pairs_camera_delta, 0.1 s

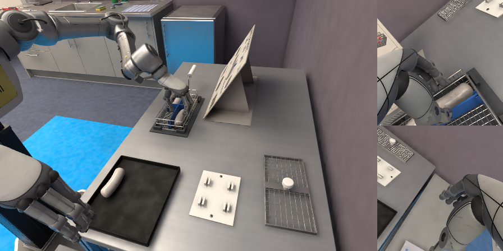R -219 138 368, 7 77 63, 95 13 -26, 104, tips 9 -10 133, 25 112 135, 7 113 135, -11 113 131. L -41 -62 894, 6 77 63, -95 -14 27, 38, tips 14 -23 134, 26 -77 135, 7 -77 135, -11 -46 60. Base. Camera 583, -7 -77 -63

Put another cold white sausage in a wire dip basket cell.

R: position x=+1 y=+0 z=+0 | L: position x=+0 y=-9 z=-8 rotation rx=+0.0 ry=+0.0 rz=+0.0 grip=+5 thumb thumb_x=+0 thumb_y=+0 thumb_z=+0 index index_x=+1 index_y=-5 index_z=+1 middle middle_x=+0 middle_y=-5 middle_z=+1 ring ring_x=+0 ring_y=+0 ring_z=+0 | base forward=+0 left=+0 turn_left=+0.0
